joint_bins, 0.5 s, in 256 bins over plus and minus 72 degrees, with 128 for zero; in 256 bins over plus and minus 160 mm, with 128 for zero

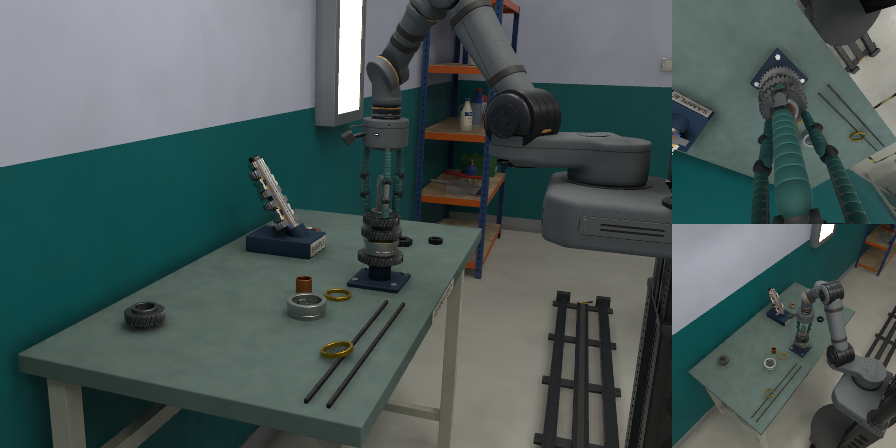R joints -14 44 29 113 -11 44 55, 509 -129 177, 0 0 -100, -100 10 0, 59. Torso joints 805. Base. Camera 116 1285 516, 32 -91 -25, -94 -34 2

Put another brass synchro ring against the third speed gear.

132 123 114 120 120 154 124 151 128 128 128 128
